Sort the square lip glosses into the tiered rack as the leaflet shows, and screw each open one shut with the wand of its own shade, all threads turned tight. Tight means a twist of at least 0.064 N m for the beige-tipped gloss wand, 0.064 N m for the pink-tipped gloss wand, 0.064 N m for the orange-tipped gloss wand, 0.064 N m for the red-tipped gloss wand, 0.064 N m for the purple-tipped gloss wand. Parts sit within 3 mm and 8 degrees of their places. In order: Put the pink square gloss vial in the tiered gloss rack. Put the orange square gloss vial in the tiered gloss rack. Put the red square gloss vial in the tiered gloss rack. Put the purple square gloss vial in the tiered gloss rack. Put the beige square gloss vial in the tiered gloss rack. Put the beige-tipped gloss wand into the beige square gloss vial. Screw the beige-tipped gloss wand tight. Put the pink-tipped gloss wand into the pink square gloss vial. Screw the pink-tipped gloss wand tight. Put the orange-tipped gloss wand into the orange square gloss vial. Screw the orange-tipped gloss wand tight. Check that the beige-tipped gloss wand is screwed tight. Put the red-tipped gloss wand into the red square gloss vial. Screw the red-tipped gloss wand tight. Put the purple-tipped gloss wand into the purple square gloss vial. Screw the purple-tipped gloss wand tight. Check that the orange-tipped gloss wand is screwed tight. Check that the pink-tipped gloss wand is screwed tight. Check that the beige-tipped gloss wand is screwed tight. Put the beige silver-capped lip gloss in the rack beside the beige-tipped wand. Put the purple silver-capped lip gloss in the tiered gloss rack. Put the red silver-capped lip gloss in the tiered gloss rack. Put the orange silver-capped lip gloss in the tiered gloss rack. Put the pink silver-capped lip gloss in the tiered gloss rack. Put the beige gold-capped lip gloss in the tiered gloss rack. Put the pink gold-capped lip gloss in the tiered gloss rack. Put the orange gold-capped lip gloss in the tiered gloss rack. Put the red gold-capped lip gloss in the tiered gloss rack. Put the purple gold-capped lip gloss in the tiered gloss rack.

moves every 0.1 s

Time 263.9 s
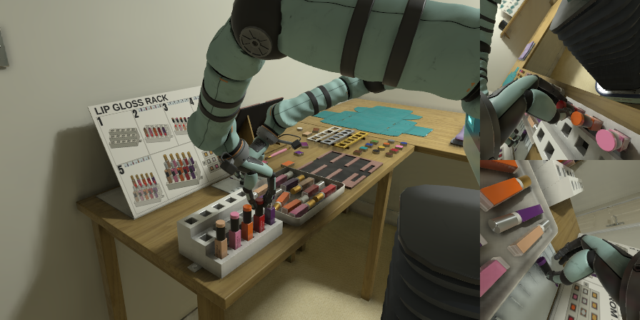C521 R504605486472593525434500425025t512521605i518559606m503558606e598537505 L510590417500600499406500466010t513473604i517450605m503450605e510500361

L500498499500540500500t499491498i500507498m501503499
L500498499500524500500t500497499i500502499m500501499
L502498499500508500500t500501500i500499500m500499500
Lt500501500i500498500m500499500
Lt500502500i500498500m500498500
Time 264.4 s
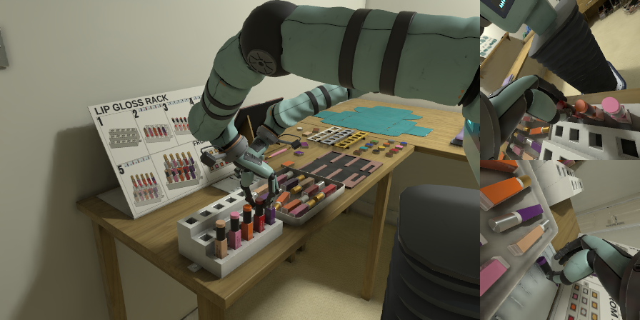C521 R504605486472593525434500425025t512521605i518559606m503558606e598537505 L510590416500600500400500504013t513475604i518448605m503449605e512505367

Lt500502500i500498500m500497500
Lt500504500i500496500m500496500
Lt500503500i500496500m500495500
hold
Li500498500
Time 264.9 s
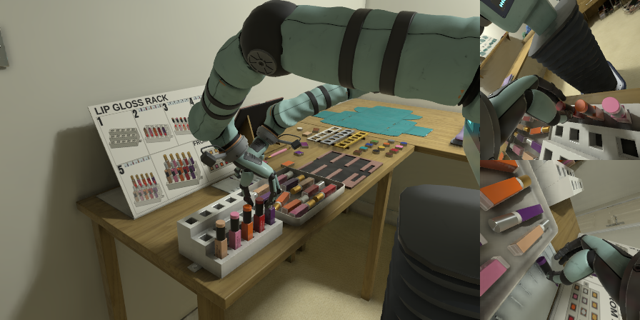C521 R504605486472593525434500425025t512521605i518559606m503558606e598537505 L510590417500600500400500504022t513478604i518444605m503444605e512505367

L501499498500497500500
L501499498500479501500
L501499499500460501500
L501498498500453500500
L501498498500451499500
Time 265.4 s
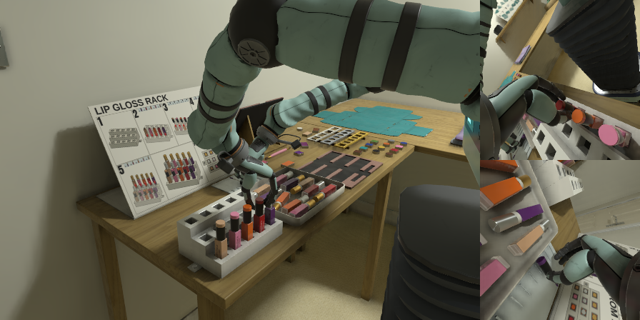C521 R504605486472593525434500425025t512521605i518559606m503558606e598537505 L510591417499600499410499456023t513479604i518443605m503443605e508500357

L502498499501450500500
L502498500501450500500
L501497500501450500500
L501498500500451500500
L501498500500451500500
